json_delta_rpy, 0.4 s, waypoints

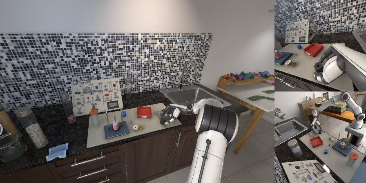R 634 -214 33, -6 72 -69, 100 9 0, 26, tips 22 33 176, 22 100 178, 9 61 100, -14 57 87, -30 56 78. Camera 31 134 618, 86 -20 -46, -23 -97 0

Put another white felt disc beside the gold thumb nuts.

{"arm": {"position": {"x": 0.0, "y": 0.8, "z": 22.2}, "grip": 0.20, "thumb": {"thumb_x": -1.0, "thumb_y": -1.0, "thumb_z": 0.0}, "index": {"index_x": -1.0, "index_y": 0.6, "index_z": 0.0}, "middle": {"middle_x": 0.1, "middle_y": 1.0, "middle_z": 5.4}, "ring": {"ring_x": 0.0, "ring_y": 0.7, "ring_z": 6.2}, "little": {"little_x": 0.0, "little_y": 0.3, "little_z": 4.9}}}
